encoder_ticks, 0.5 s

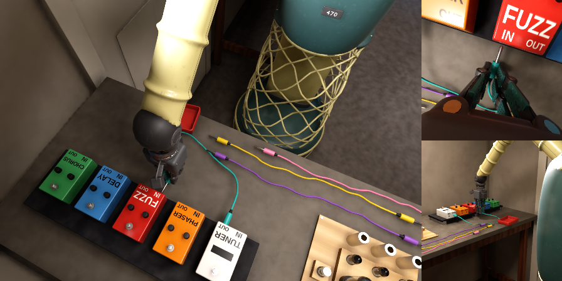R joints 134 0 -4 92 4 -42 -3, 815 -251 921, 0 0 -100, -5 -100 0, 13. Torso joints 606. Camera 1002 -72 1575, -42 -17 -89, -39 92 1
3571,2042,2006,3100,2099,1574,2017,13,606

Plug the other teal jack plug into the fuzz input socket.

3569,2043,2005,3090,2098,1567,2017,0,606
